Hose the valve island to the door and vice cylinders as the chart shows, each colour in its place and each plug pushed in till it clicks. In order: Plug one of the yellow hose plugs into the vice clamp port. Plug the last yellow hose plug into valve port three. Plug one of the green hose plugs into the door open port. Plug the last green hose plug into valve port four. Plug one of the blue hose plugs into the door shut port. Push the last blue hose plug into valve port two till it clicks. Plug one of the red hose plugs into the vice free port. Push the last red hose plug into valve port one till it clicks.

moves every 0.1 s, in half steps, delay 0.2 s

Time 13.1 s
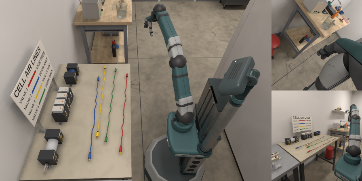C549 R520691562500600500467500594096t515488623i521606624m504606625e559683463

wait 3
Re503490494
hold
Re504480490
R500502500e504476487
Re505474486
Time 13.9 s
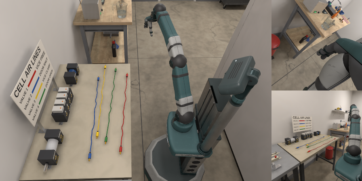C549 R520691562500600500467500594096t515488623i521606624m504606625e559682463

Re504474487
Re504472487
Re504468487
Re505466486
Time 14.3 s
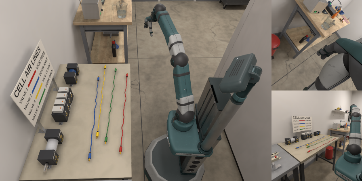C549 R520691562500600500467500594096t515488623i521606624m504606625e560677460

Re505464486
Re504462487
Re504462487
Re505460488
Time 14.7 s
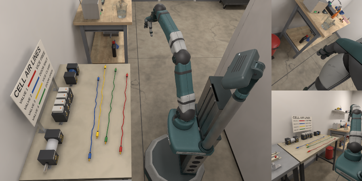C549 R520691562500600500467500594096t515488623i521606624m504606625e561669457

Re505458488
Re504458490
Re502456491
Re502456491
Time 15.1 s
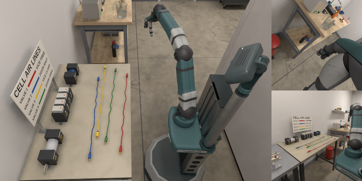C549 R520691562500600500467500594096t515488623i521606624m504606625e562661455

Re502456491
Re503456494
Re501456496
Re501456496
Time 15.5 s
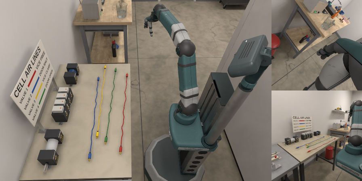C549 R520691562500600500467500594096t515488623i521606624m504606625e562651453

Re500458497
Re501458499
Re500458500
Re500458500
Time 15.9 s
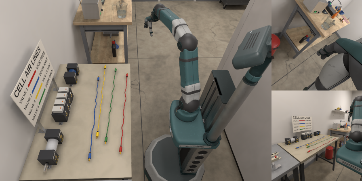C549 R520691562500600500467500594096t515488623i521606624m504606625e562642453

Re499460501
Re500460503
Re499460504
Re499460504
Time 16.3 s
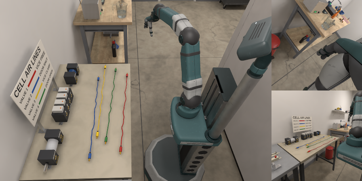C549 R520691562500600500467500594096t515488623i521606624m504606625e562633453

Re497462506
Re497462506
Re497462506
Re498462509
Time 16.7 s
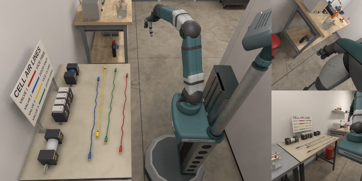C549 R520691562500600500467500594096t515488623i521606624m504606625e562624454

Re498462509
Re496464510
Re496466510
Re496466510
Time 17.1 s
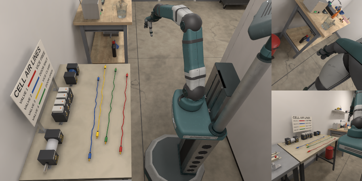C549 R520691562500600500467500594096t515488623i521606624m504606625e561616455

Re496466510
Re495466512
Re496466513
Re496466513
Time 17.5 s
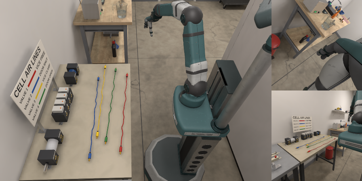C549 R520691562500600500467500594096t515488623i521606624m504606625e561609458

Re496468513
Re496468513
Re495472512
Re496478510
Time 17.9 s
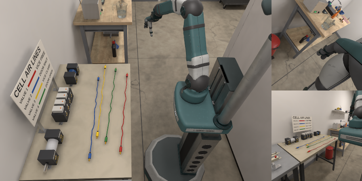C549 R520691562500600500467500594096t515488623i521606624m504606625e560602461

Re498480509
Re498480509
Re498482509
R500498500e497486506
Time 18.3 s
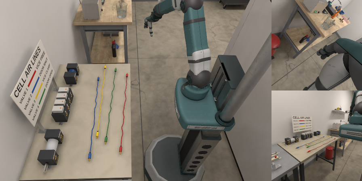C549 R520691562500600500467500594096t515488623i521606624m504606625e559596463

Re497488506
hold
Re499490504
hold
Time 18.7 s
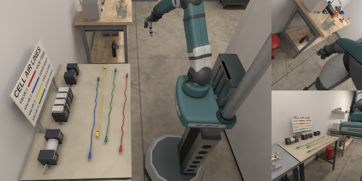C549 R520691562500600500467500594096t515488623i521606624m504606625e558593465

Re499492504
hold
hold
hold
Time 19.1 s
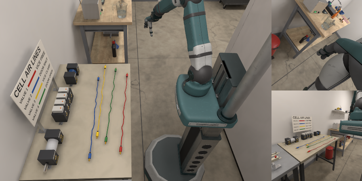C549 R520691562500600500467500594096t515488623i521606624m504606625e558592466

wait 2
Ri499500500m500491500
Ri497500500m500470494
Ri495500500m501447474
Ri495500500m502448453
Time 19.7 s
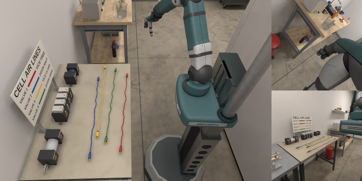C549 R520691562500600500467500594096t515488623i521606624m504605625e558591466

Rm502469456
Rm501490474
hold
Rm500499498
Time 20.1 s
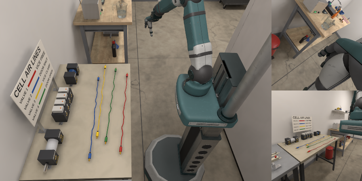C549 R520691562500600500467500594072t515488623i516605624m506545583e558591466

hold
hold
B500500498
B500500491
B500500478
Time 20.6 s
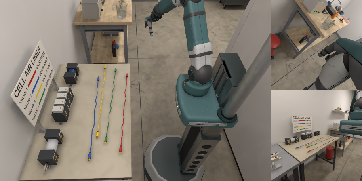C549 R520691562500600500467500594072t515488623i515605624m506543575e558591466

B500500465
R503500500 B500500454
B500500444
B500500435
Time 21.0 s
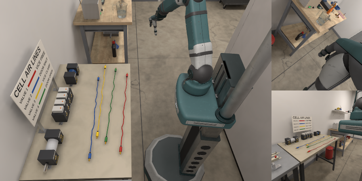C549 R531691567500600500475500597072t515488623i515605624m506543575e561591468

R501500501 B499500429
B499500426
B500500424
B500500424
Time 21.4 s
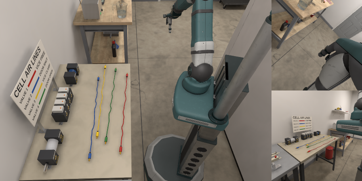C549 R563691576500600500494500600072t515488623i515605624m506543575e571591472

B500500426
B500500432
B500500439
B499500448
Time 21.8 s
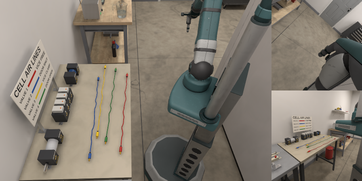C549 R600691578500600500517500599072t515488623i515605624m506543575e585591475

R499498499 B499500458
B500500470
R499500499 B500500483
R496502502 B503500496
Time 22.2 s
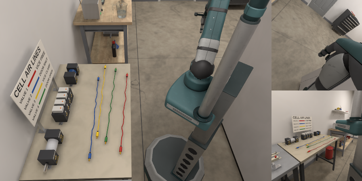C549 R624691574500600500531500595072t515488623i515605624m506543575e594591475

B512500508
B527500518
B541501526
R492502506 B551501532
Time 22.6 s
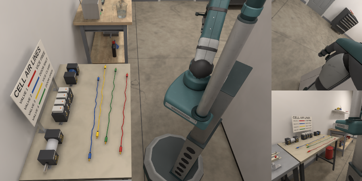C549 R622691576499600500532500595072t515488623i515605624m506543575e594591476

R496500502 B556502534
B555502534
B547501529
B536501521
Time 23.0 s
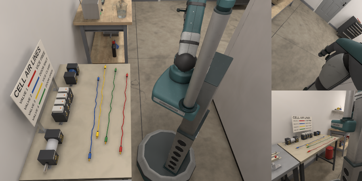C549 R588691593500600500522500598072t515488623i515605624m506543575e572591489

B521500513
R506498497
hold
hold
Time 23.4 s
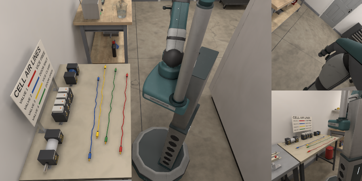C549 R567691601500600500517500599072t515488623i515605624m506543575e555591497

hold
hold
hold
hold
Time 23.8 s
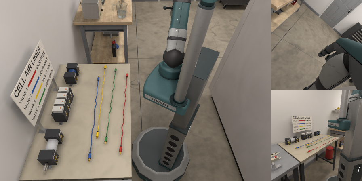C549 R568691600500600500517500599072t515488623i515605624m506543575e555591497

hold
hold
hold
hold
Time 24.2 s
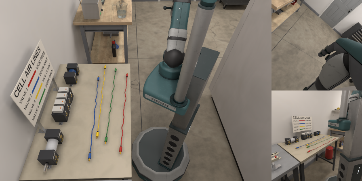C549 R568691600500600500517500599072t515488623i515605624m506543575e555591497

hold
hold
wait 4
R480506493500492497500t500508502i500486502
R455514484503484494500t500512502i500483502
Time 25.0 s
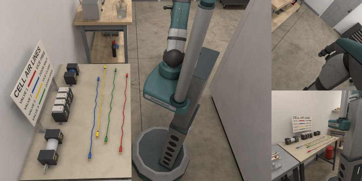C549 R568691600500600500517500599072t515488623i515605624m506543575e555591497

R429524474502476491500t500512501i500485501
R409530467504470490500t500511500i500489500
R402532465505466488500t500509500i500489500
R399534466505466488500t500510500i500495500
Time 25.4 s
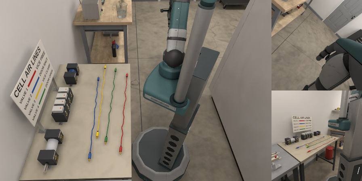C549 R560694597504600501506498600053t515498625i515590626m506543575e552590496

R399534466505466488500t500510500i500496500
R399534466505464488500t500505500i500500499
R399534466505464488500t500507499i501487498m500500498
R402532465507466490500t500502500i500498500m500500499
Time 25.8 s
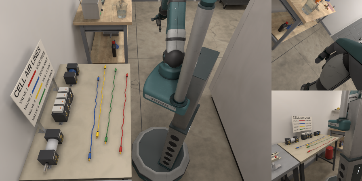C549 R540701589512599507480495598038t515510625i515581626m506543575e545589495

R402532465507466490500t500503500
R402534463507466490500m500500501
R402536463507466490500t500501500
R402534465508464488500
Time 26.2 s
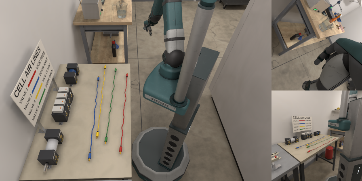C549 R520708582518597516455493589030t515515625i516576625m506543573e537590495

R403536464509464490500
R403536464508466491500
R403536464508466491500
R403536464511466491500
